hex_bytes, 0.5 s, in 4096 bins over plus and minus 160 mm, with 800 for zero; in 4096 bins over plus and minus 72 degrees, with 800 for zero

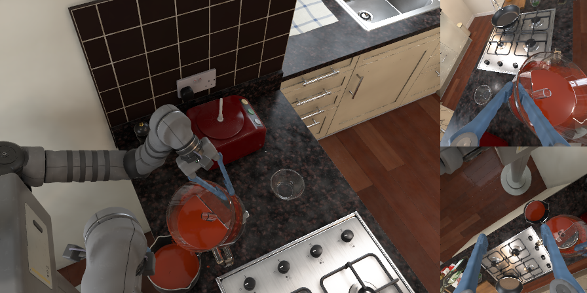R -140 821 212, 0 100 0, -3 0 100, 124. L 43 958 491, 57 75 -33, -78 37 -50, 3. Camera 1248, 2 83 55, 100 -3 0

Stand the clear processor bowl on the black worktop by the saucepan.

8008008008008008000005E44AA8A57768046C6FFF
